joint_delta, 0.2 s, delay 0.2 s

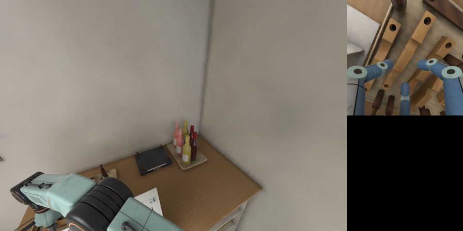R joints -43 62 47 -3 68 42, 503 466 91, 0 0 -100, 100 2 0, 50, tips 0 -33 147, 28 17 147, -28 16 147. Torso joints 321. Base. Camera 50 168 743, 80 -41 -44, -45 -89 0

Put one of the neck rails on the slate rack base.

R502533505499461500500t500500500i500500500m500501500 B500500500
